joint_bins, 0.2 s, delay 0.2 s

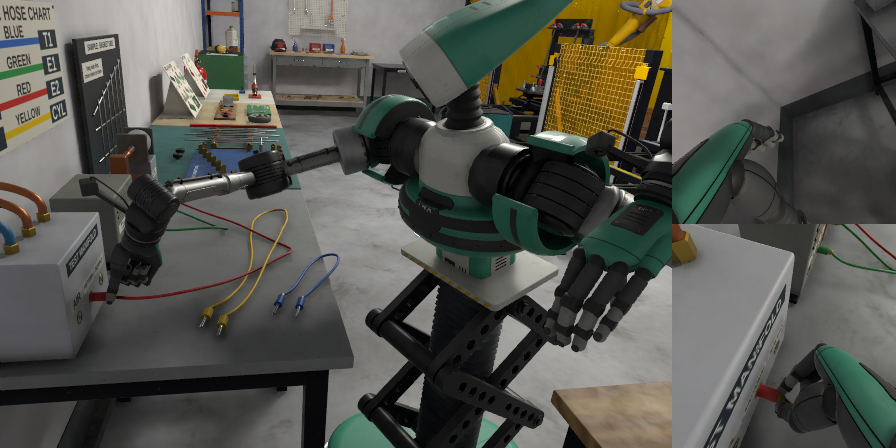R joints 82 23 -63 68 38 -105 157, 681 -202 52, 51 12 -85, -36 -87 -34, 0, tips 10 39 124, 16 56 126, 6 45 63, -10 43 56, -22 42 51. L joints 135 131 -73 143 103 -96 12, 260 403 232, 0 0 -100, -100 0 0, 96, tips 15 12 123, 21 -106 124, 4 -106 125, -13 -107 122, -28 -104 102. Torso joints 176. Base. Camera 766 650 520, -51 -78 -38, -85 53 5

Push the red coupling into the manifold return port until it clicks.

126 131 129 136 128 124 131 2 128 128 128 128 128 128 128 128 128 128 128 128 128 128 128 129 129 128 128 129 128 127 255 128 128 128 128 128 128 128 128 128 128 128 128 128 128 128 128 128 128 128
